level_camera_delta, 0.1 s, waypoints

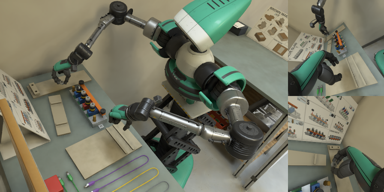R -277 845 931, -1 100 1, -100 -1 6, 15, tips 16 32 124, 23 63 125, 6 61 125, -10 43 56, -22 41 51. L 33 789 650, -2 100 0, 72 1 -69, 34, tips 15 -23 124, 23 -71 125, 6 -71 125, -10 -40 66, -21 -39 60. Base. Camera 1801, 11 68 72, 99 -16 0

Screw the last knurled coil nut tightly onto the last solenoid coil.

R549488494500460500486t500511497i499496499m500493498r500500500l501499501 L500500500500498500499t500500500i500500500r500500500l500500498 B500500500
